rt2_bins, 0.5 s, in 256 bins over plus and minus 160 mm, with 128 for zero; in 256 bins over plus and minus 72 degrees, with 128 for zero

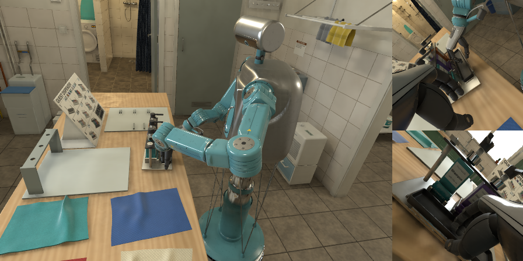R 404 71 31, 19 5 -98, 94 27 19, 18, tips 15 30 124, 21 63 125, 5 63 125. L 373 313 123, -1 -1 -100, -35 94 0, 38, tips 15 -20 124, 24 -73 125, 6 -73 125. Base. Camera 189 1096 740, 8 -87 -49, -99 -13 8

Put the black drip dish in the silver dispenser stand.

0 125 125 154 128 128 128 196 128 125 128 128 131 128 127 131 128 128 128 128 128 128 128 154 128 128 128 128 128 128 128 128 128 128 128 128
